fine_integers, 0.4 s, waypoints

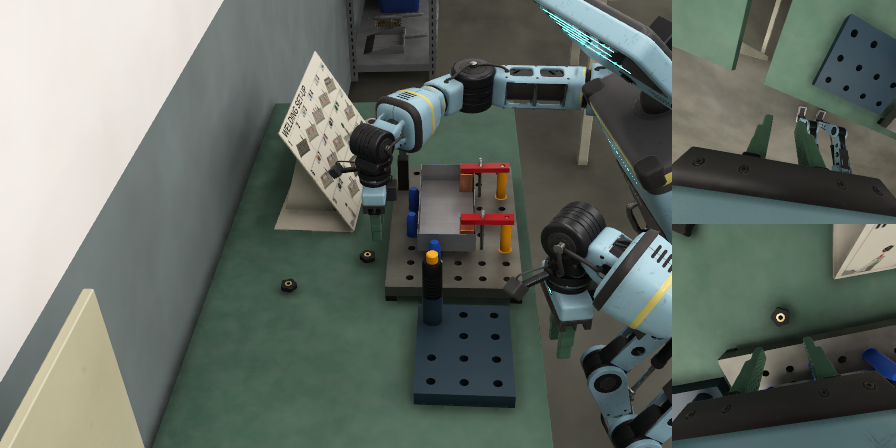R 625 -135 94, -1 0 -100, -17 -99 0, 53. L 391 399 237, 1 0 -100, 0 -100 0, 31. Base. Camera 726 1316 1165, -1 -81 -59, -100 6 -7
62543,-13517,9432,-31285,2647,179,5349,39120,39932,23651,-31379,42,-98,3145,0,0,0

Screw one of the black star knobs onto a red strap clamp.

65161,-13932,7170,-31294,2629,10,5349,39118,39932,23648,-31389,43,-94,3145,0,0,-1
